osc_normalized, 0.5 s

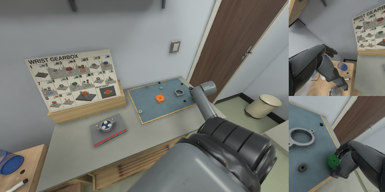R 284 -716 30, -1 -3 -100, 37 -93 3, 48, tips 17 13 123, 26 79 124, 6 76 124, -13 40 67. L 480 218 432, 0 0 -100, -92 -40 0, 96, tips 17 13 122, 29 -106 123, 6 -107 125, -18 -107 121. Base. Head -38 45. Camera 114 -51 602, 55 -44 -71, -62 -78 0

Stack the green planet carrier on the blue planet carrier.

[0.000, 0.000, 0.000, 0.000, 0.000, 0.000, 0.46, 0.009, 0.104, -0.019, 0.000, -0.038, -0.009, 0.000, -0.037, -0.013, 0.000, -0.001, -0.014, 0.000, 0.000, 0.000, 0.000, 0.000, 0.000, -1.00, 0.000, 0.000, 0.000, 0.000, 0.000, 0.000, 0.000, 0.000, 0.000, 0.000, 0.000, 0.000, 0.000, 0.000, 0.000, 0.000, 0.000]
